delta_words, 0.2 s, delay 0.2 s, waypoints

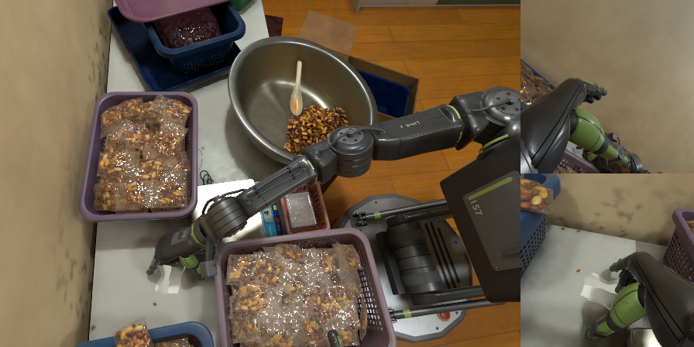R -120 746 84, -5 90 -42, -100 -1 9, 70, tips 15 -12 123, 15 104 124, 6 43 75, -10 40 66, -21 39 59. L 115 493 -66, -53 -13 84, 80 26 54, 96, tips 15 12 123, 21 -106 124, 4 -106 125, -13 -107 122, -28 -104 102. Camera 768, 9 90 42, 100 -10 0

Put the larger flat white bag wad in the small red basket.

R right 1 down 8 away 2 tipaway 0 open 1t500500500i500502500m500500501r500500500l500500500 L up 1 tipaway 0
